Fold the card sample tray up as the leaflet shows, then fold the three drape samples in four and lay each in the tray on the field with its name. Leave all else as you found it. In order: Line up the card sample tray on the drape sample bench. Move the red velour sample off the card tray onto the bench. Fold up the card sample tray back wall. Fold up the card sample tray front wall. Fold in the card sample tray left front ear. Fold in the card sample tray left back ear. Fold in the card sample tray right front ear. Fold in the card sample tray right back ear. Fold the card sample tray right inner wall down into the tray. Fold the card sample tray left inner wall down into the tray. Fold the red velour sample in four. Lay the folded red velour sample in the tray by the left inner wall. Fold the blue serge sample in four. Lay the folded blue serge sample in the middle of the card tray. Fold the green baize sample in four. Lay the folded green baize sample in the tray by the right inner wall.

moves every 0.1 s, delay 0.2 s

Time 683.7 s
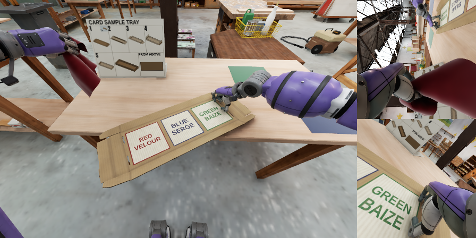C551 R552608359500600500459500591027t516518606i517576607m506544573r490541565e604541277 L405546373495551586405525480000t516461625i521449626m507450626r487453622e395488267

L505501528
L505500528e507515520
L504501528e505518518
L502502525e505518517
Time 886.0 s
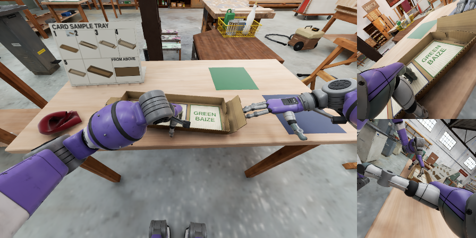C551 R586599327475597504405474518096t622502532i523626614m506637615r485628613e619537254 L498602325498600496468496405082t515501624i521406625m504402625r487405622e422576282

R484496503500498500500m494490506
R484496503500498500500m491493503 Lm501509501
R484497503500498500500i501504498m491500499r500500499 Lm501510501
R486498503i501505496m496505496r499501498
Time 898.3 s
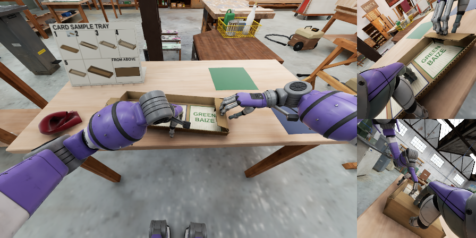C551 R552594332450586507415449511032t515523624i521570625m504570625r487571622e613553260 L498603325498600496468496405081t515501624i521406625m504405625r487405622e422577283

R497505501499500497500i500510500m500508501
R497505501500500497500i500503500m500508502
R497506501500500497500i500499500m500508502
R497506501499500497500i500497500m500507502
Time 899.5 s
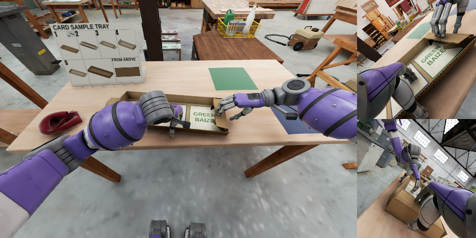C551 R552595333457590507411456511051t514515624i521581625m504580624r487579622e613552261 L498603325498600496468496405081t515501624i521406625m504405625r487405622e422577283

Rm500502503
R499507501
R499505501498500499500
R498502501499500500500
R497500501499500501500m499502502 Lm501498502
R496498501499499502500i500501500
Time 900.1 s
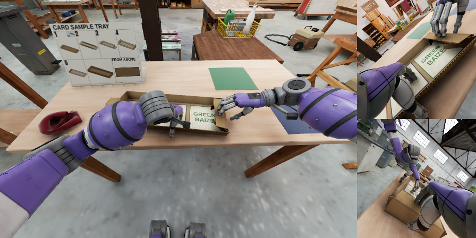C551 R552595333456590506411455512049t514515624i521577625m504580626r487579622e613552261 L498603325498600496468496405081t515501624i521406625m504405625r487405622e422577283

R495496501500500503500i500502500
R495496501500500503500m501500500
R495496502500500503500m500499500 Lm500497501
R495498502m500499499
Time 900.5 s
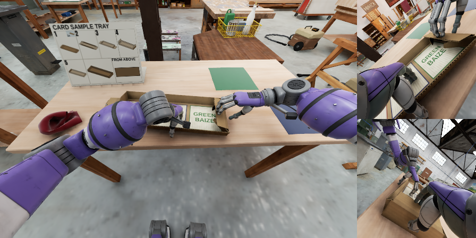C551 R550593332452588506413452511050t514515624i521578625m503581627r487579622e612552261 L498603325498600496468496405080t515501624i521406625m504406625r487405622e422576282

hold
hold
Rm500499499
Rt501501500
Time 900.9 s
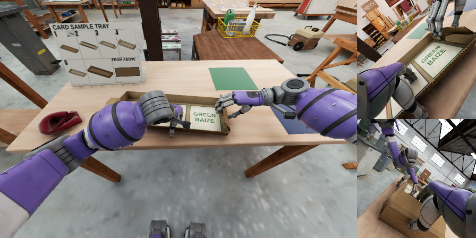C551 R549592333451587506414450511050t514514624i521579625m504580626r487579622e612553261 L498603325498600496468496405080t515501624i521406625m504406625r487405622e422576282

hold
R500499501
R504491500t501502500e504492499
R509482500
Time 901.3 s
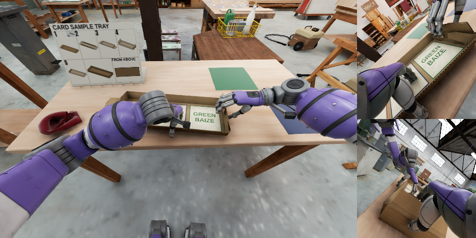C551 R549592333451587506414450511050t515514624i521579625m504579625r487579622e612553261 L498603325498600496468496405080t515501624i521406625m504406625r487405622e422576282

R516481499
R520485498t500502500 Lm500496502
R524492498t500501500
R526496498t499500500
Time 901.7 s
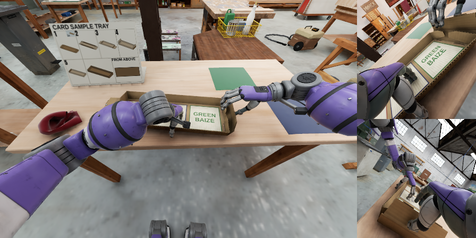C551 R555585332451587506414450511049t515515624i521579625m504579625r487579622e615549259 L498603325498600496468496405080t515501624i521406625m504406625r487405622e422576282

R526500497t500499500
R527501498
R525507498 Lm501496501
R523513498
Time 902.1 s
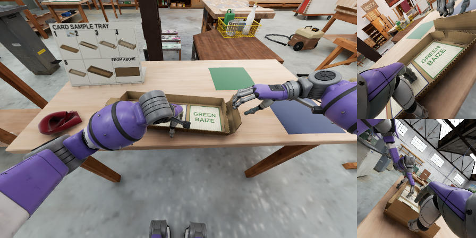C551 R565584330451587506414450511049t515515624i521579625m504579625r487579622e616547256 L498603325499600496468496405080t515501624i521406625m504406625r487405622e422576282

R522515498
R521514498e500500500
R513509499
hold
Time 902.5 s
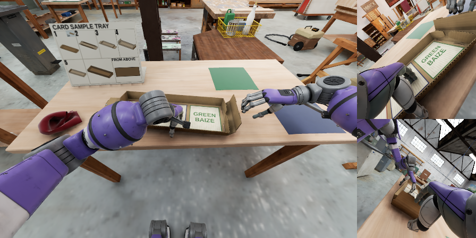C551 R575589329450587506414450511049t515515624i521579625m504579625r487579622e616548256 L498603325498600496468496405080t515501624i521406625m504406625r487405622e422576282

R500501501
hold
Rt501507500i500509500m500508500r500508500
Rt501515501i500506501m501514501r501513500
Rt502525497i500514499m501514501r500513500
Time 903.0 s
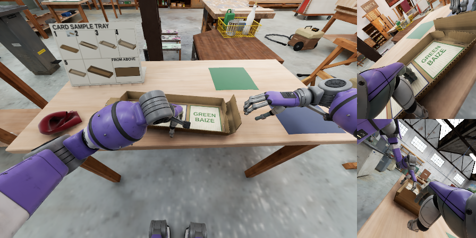C551 R576590329451587506414450511049t515515624i521579625m504579625r487579622e616548256 L498603325498600496468496405081t515501624i521406625m504406625r487405622e422576282

Rt504530491i501514498m500514500r500514499
Rt505529489i501514498m500514499r499514498
Rt505525488i501514497m500514498r499513497
Rt504520489i501511497m500514497r499513497
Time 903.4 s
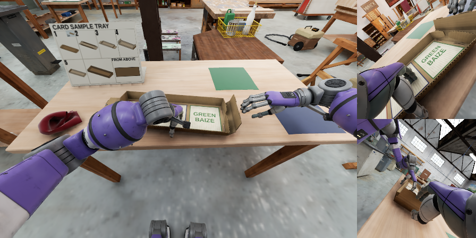C551 R576590329451587506414450511035t520549617i522599624m504600626r487600621e616548256 L498603325498600496468496405081t515501624i521406625m504406625r487405622e422576282

Rt502514492i500509497m500511498r499510498
Ri500506498m500507499r500507498
Ri500504499m500505500r500506498 Lm500496501
Ri500503499r500505499
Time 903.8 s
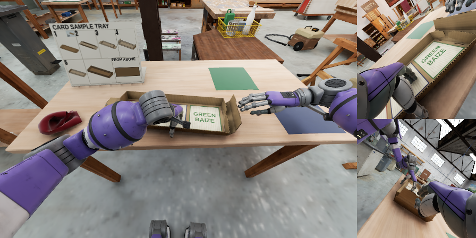C551 R576590329451587506414450511029t523569607i522610621m504615624r486613618e616548256 L498603325498600496468496405081t515501624i521406625m504406625r487405622e422576282

Rt497500500i500503499
Rt494499501i500503499r500504499
R501502501t495498502i500503499 Lm500497502
R504508501500500503500t497497503i500503499r500503499
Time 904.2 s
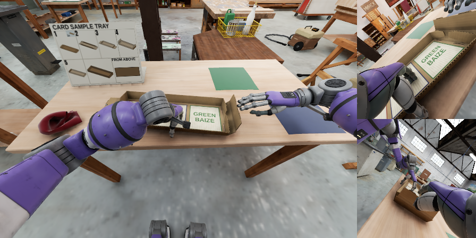C551 R576590329451587506414450511031t522570607i522615620m504618624r486619617e616548256 L498603325498600496468496405081t515501624i521406625m504405625r487405622e422576282

R507515500501500506500t498496504i500503499
R503517500501500506500t497495504i500502499
R497513501500500504500t498495504
R489507502500500503500t498495504e496510502
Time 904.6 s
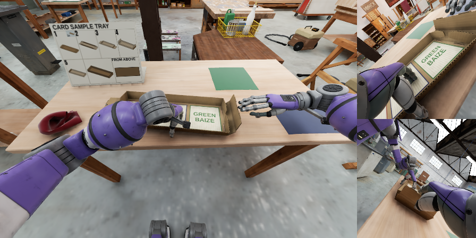C551 R577594329445583507417445511038t516565611i522619618m504619623r486622615e615551257 L498603325498600496468496405080t515501624i521406625m504406625r487405622e422576282

R485503503t498496503m500496501e497508500
R482501504t498497503m500493502
R482500504t500498502m499490503 Lm501496501
R483502503m498489503
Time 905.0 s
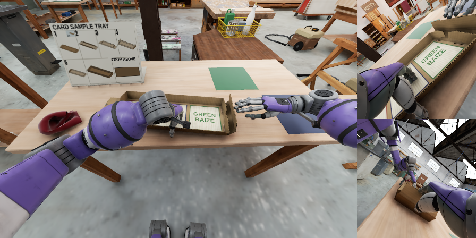C551 R572595330443582508419442510045t513560616i522619618m505620622r486623615e613554257 L498603325498600496468496405080t515501624i521406625m504406625r487405622e422576283

R484503503t500499500m498489503
R486505503t500501499m498492503
R488505502t501502498m499502500
R490505502t501503498m500509498
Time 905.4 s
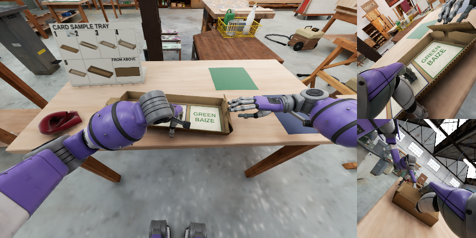C551 R566596331443582507419442510041t514559616i522619618m503610625r486623615e613555258 L498603325498600496468496405081t515501624i521406625m504405625r487405622e422576282

R492506502t501503498m502514496
R493507501t501503498m503514495
R495509501t500502499m504512495
R496509501t500501499m503504497
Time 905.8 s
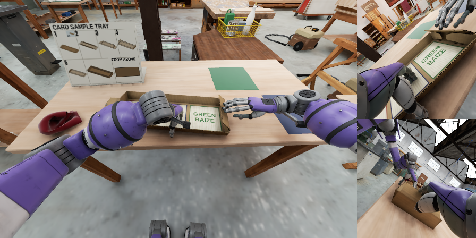C551 R562598331443582507419443511044t515563614i522619618m504624622r486623615e612557258 L498603325498600496468496405080t515501624i521406625m504406625r487405622e422576282

R497508501m501496501
R498505501t500499501
R500503501
Rt499498501i501503498
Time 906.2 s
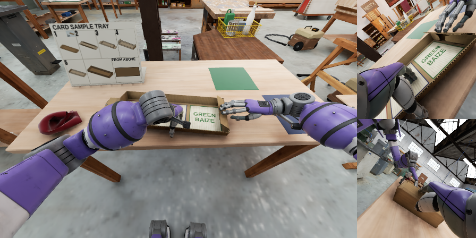C551 R561601331443582508419442511045t515564613i522620618m506628619r486623615e611558259 L498603325498600496468496405081t515501624i521406625m504405625r487405622e422576282

Rt498498501i502505497
R500502501
R501503501t501500501i500500499
R503505500i499497502 Lm500497501
R504506500t501500500
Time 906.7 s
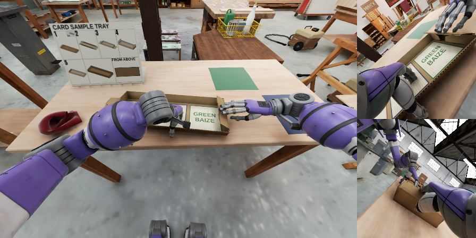C551 R561601331443582508419442510049t513561615i524624615m506628619r486623615e611559259 L498603325498600496468496405081t515501624i521406625m504405625r487405622e422576283

R504506500t500499500
R503506501t499500500m500495502
R503506501t500501499i499498501
Rt501501499i499499500 Lm500497502
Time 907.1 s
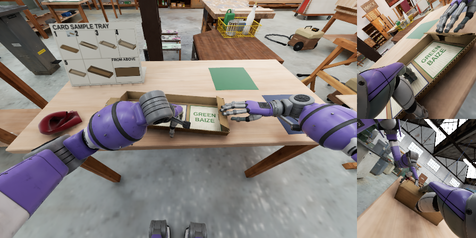C551 R562602331442581508419442510049t515561615i523621617m506628619r486623615e611559259 L498603325498600496468496405081t515501624i521406625m504405625r487405622e422576283

hold
Rt501501500i500497502
Rt501501500i500496503
Rt499500500i501495503
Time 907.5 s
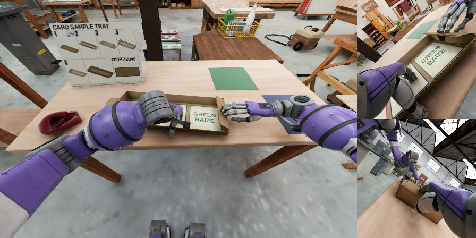C551 R563603331442581508419442510048t515562614i522621616m506629618r486623615e610559259 L498603325498600496468496405081t515501624i521406625m504405625r487405622e422576283

R498502501499500498500t498499500i501494503
R496500501t499499500i501494503
R494499502499500497500
R493498502t501500500
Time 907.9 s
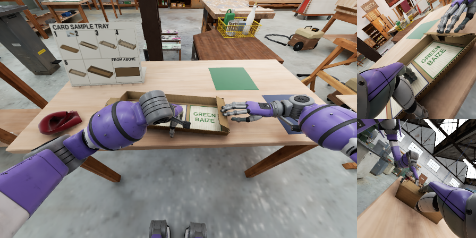C551 R562603331443582507419442510045t514562614i523619618m506627619r486623615e610559259 L498603325498600496468496405080t515501624i521406625m504406625r487405622e422576283

R492498502i500497502 Lm501497501
R493497501500500498500i499498501m500498500
R493497501500500497500i498501499e503494501
R494497501i499506496m500498500e503493501
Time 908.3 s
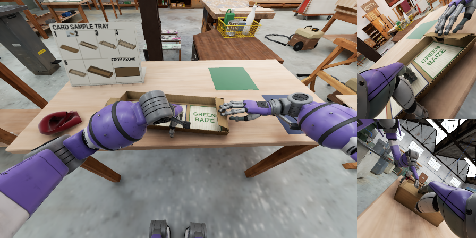C551 R560602331444582507418443511043t515562614i523616620m506623621r486623615e611559259 L498603325498600496468496405080t515501624i521406625m504406625r487405622e422576283

Ri499508495e502496501
R499500501i500503498m501498500
Ri501498501
Ri501497503 Lm501497502
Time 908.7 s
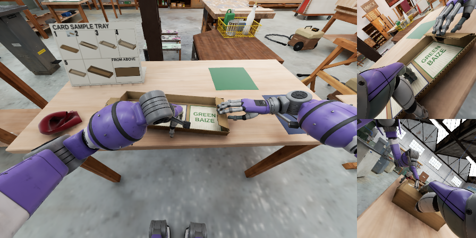C551 R558600331446584507417445511044t515562614i522622616m506621620r486623615e612557259 L498603325498600496468496405080t515501624i521406625m504406625r487405622e422576283

Ri501497502
Ri500499501
Ri500501500
R500502501i500502499
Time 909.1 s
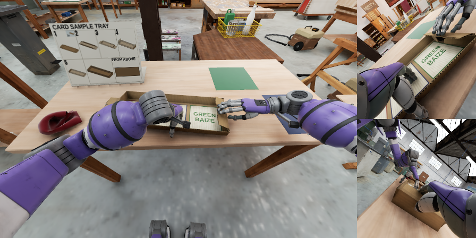C551 R558600331446584507417445511042t515562614i523618618m507621620r486623615e612557259 L498602325498600496468496405080t515501624i521406625m504406625r487405622e422576283

R499504501m500499501
R499506501
R499507500i500502499
R500507500i501505497 Lm500497501
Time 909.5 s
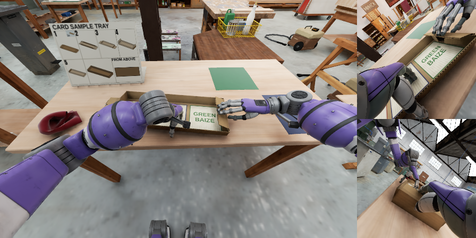C551 R558601331446584507417445511043t515562614i523618618m507621620r486623615e611557259 L498602325498600496468496405080t515501624i521406625m504406625r487405622e422576283

R501506501i501505497
R502506501i501505496
R503505500499500498500i500499501
R504505500
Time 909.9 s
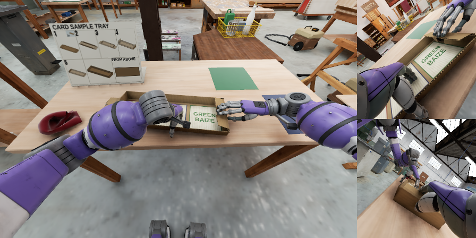C551 R558602331445583507418445511046t515562614i523623616m507624619r486623615e611558259 L498602325498600496468496405081t515501624i521406625m504405625r487405622e422576283

R504505500500499497500i499497502
R505505500i499495503
R505505500499500498500i499494503
R505504500i500495503
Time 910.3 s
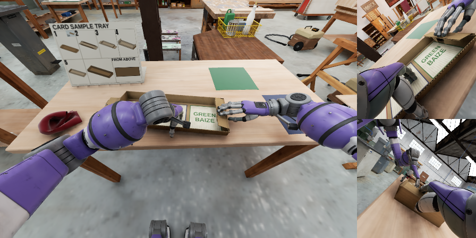C551 R559603331446584507417445511047t515562614i523623616m507626618r486623615e611558259 L498603325498600496468496405081t515501624i521406625m504405625r487405622e422576283

R504504501
Ri500493504
R501504501500500498500i501495503
Ri501496502
